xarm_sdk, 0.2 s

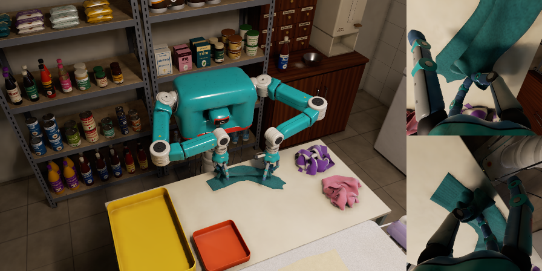R 339 -66 60, -1 0 -100, -20 98 0, 1, tips 0 -5 124, 75 0 122, 0 9 124, -75 0 122. L 409 174 58, 0 0 -100, -67 -75 0, 1, tips 0 2 120, 94 0 111, 0 -12 123, -97 0 107. Base. Camera 1488 -460 1307, -74 20 -64, 28 96 -2
right.set_servo_cartesian([339.5, -66.3, 59.5, 179.9, -0.3, -168.7])
right.set_gripper_position(4)
right.move_thumb(0.0, -4.6, 124.2)
right.move_index(75.4, 0.0, 121.7)
right.move_middle(0.0, 9.4, 124.3)
right.move_ring(-75.5, 0.0, 121.7)
left.set_servo_cartesian([409.3, 174.5, 58.5, 180.0, 0.2, -41.8])
left.set_gripper_position(4)
left.move_thumb(0.0, 1.6, 119.9)
left.move_index(93.6, 0.0, 110.9)
left.move_middle(0.0, -12.4, 122.8)
left.move_ring(-97.0, 0.0, 107.2)
base.move(0.0, 0.0, 0.0)

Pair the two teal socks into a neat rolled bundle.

right.set_servo_cartesian([351.3, -68.2, 49.7, 179.9, -0.2, -168.8])
right.set_gripper_position(0)
right.move_thumb(0.0, 15.3, 110.4)
right.move_index(75.5, 0.0, 121.6)
right.move_middle(0.0, -18.3, 104.5)
right.move_ring(-75.5, 0.0, 121.6)
left.set_servo_cartesian([420.2, 172.5, 49.6, 180.0, 0.1, -41.8])
left.set_gripper_position(0)
left.move_thumb(0.0, -1.4, 117.2)
left.move_index(95.9, 0.0, 108.5)
left.move_middle(0.0, -5.2, 119.5)
left.move_ring(-98.3, 0.0, 105.9)
base.move(0.2, 0.0, 0.0)
